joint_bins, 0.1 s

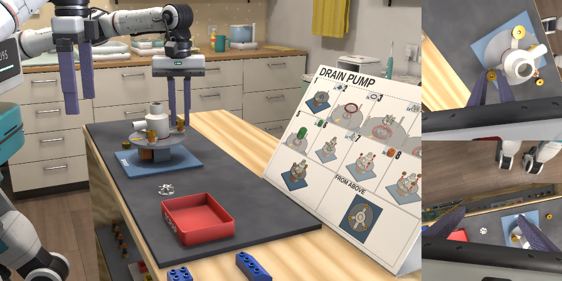R joints 107 47 -71 107 -68 115 -113, 384 -215 218, 0 0 -100, 0 100 0, 128. L joints 104 -11 -100 30 -73 96 -50, 580 -19 114, 0 0 -100, -100 2 0, 22. Torso joints 303. Camera 613 -1081 416, 4 95 -32, 100 -4 0

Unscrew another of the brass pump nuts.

128 128 128 128 128 128 128 255 128 128 127 128 129 128 165 0 128
